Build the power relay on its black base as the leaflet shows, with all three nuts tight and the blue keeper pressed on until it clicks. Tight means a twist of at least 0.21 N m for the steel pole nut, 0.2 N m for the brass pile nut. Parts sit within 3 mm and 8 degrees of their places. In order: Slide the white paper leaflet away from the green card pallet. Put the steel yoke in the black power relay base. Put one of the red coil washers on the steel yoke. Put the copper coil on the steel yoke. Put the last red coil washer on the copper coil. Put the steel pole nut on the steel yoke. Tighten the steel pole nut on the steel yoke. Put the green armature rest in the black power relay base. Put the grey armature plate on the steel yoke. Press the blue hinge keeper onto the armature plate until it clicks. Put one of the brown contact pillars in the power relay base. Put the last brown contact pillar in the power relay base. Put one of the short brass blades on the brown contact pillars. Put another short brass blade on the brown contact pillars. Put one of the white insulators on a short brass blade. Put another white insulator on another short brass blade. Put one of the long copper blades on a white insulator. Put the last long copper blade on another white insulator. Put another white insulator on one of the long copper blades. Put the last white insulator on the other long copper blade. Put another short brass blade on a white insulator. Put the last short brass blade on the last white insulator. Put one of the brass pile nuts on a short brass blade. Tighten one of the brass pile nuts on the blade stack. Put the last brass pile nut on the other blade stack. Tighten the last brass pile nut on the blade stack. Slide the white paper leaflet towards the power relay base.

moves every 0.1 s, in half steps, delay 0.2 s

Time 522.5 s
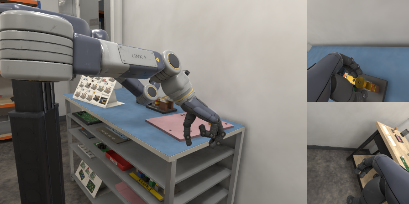C514 R536562388501600500600499497049t515514625i524579626m506578625r490540566l479540560e458501329 L534577604500600502492502400034t515478624i523428625m507429626r490459565l478462559e493558517

L499500498498506501500r500501501
L497500499500512500500t500495500i500504500m500506500
L497500499500520500500t500496500i500504500m500501499
L497500499500540500500t500496500i500504500
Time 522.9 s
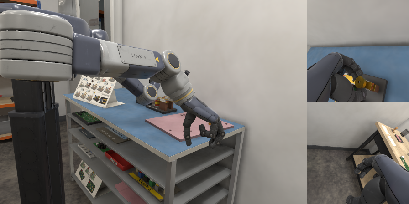C514 R536562388501600500600499497049t515514625i524579626m506578625r490540566l479540560e458501329 L534577604500600502487501401026t515473624i523432625m506433626r490460566l478461559e493558517

L497500499500574500500i500504500
L497500499500598500500t500490497i500504499m500507498r500500499l501500499
L496500501500606500500t502475490i499511496m499514495r500500497l501500497
L496498501499610498500t504463482i497518493m499520492e493476565
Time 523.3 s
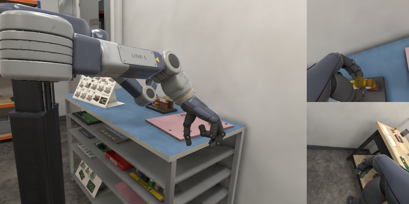C514 R536562388501600500600499497049t515514625i524579626m506578625r490540566l479540560e458501329 L534578604500600501432501426020t516470624i524435625m506434625r490460566l479461559e490561521

L497498502499612498500t503466484r500500497
L499496503499610498500t502468485r500500497l501500498
L501496502499608498500t500469486m501516493l501500498
L500496500499594498500t498473488i498514495m501514494r500500497l500500498
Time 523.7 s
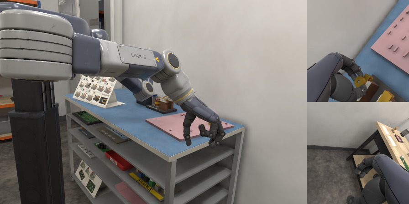C514 R535562388501600500600499497049t515514625i524579626m506578625r490540566l479540560e458501329 L534578604500600501400500491016t519468624i523436625m505437624r491460563l479461556e487554537

L497496499499552498500t497476491i499511497m501511496r500500497l500500498
Lt496480492i499509497m501509496l500500498
Lt494486495i499506498m501507497r500499497l500499498
Lt494492497i499503499m501505498l500499498
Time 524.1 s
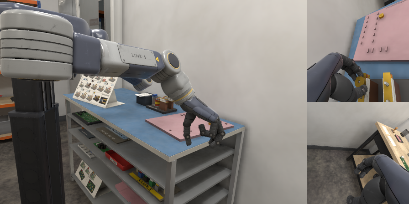C514 R536562388501600499600499497049t515514625i524579626m506578625r490540566l479540560e458501329 L534578605501600500406501534017t519468624i524436625m505437625r491460559l479461554e485545549

Lt497494499i499502500m500504499r500500499l500500499
L499498498500494500500t502498500i500501500m500501500r500501501l500501501
L499498498500476500500t503500500i500499500m499500500
L499500498500438500500t503501500i500498500m500498500e517542443
